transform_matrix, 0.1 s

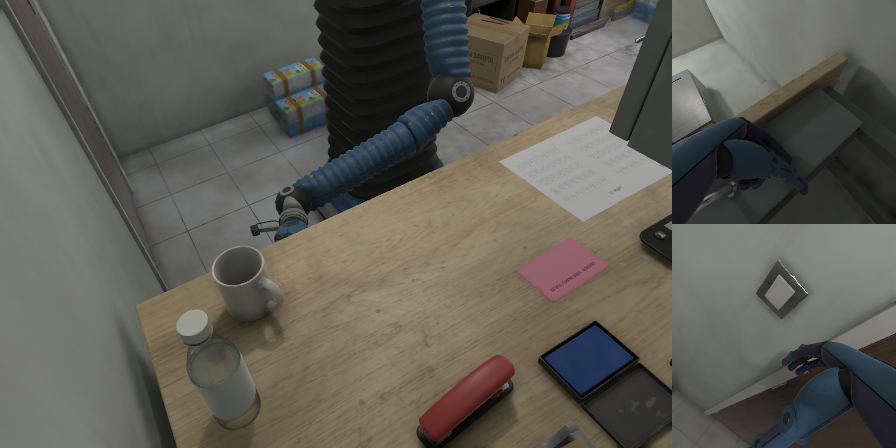R 844 87 516, 0 0 -100, 100 0 0, 116, tips 15 -27 139, 23 111 142, 6 111 142, -11 112 137. L 704 757 12, 36 79 -49, -20 -45 -87, 14, tips 17 -21 144, 15 -65 142, 6 -34 80, -9 -32 70. Camera 849 1355 777, -29 -65 -71, -87 48 -9
right matrix: -0.001 1.000 -0.003 0.844 1.000 0.001 -0.002 0.087 -0.002 -0.003 -1.000 0.516; gripper: 0.116; thumb: 0.015 -0.027 0.139; index: 0.023 0.111 0.142; middle: 0.006 0.111 0.142; ring: -0.011 0.112 0.137
left matrix: 0.912 -0.202 0.358 0.704 -0.411 -0.449 0.793 0.757 0.001 -0.870 -0.493 0.012; gripper: 0.014; thumb: 0.017 -0.021 0.144; index: 0.015 -0.065 0.142; middle: 0.006 -0.034 0.080; ring: -0.009 -0.032 0.070

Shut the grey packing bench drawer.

right matrix: -0.001 1.000 -0.002 0.844 1.000 0.001 -0.001 0.087 -0.001 -0.002 -1.000 0.516
left matrix: 0.913 -0.199 0.357 0.704 -0.408 -0.449 0.795 0.777 0.002 -0.871 -0.491 0.013; gripper: 0.017; thumb: 0.016 -0.019 0.144; index: 0.013 -0.071 0.144; middle: 0.006 -0.033 0.081
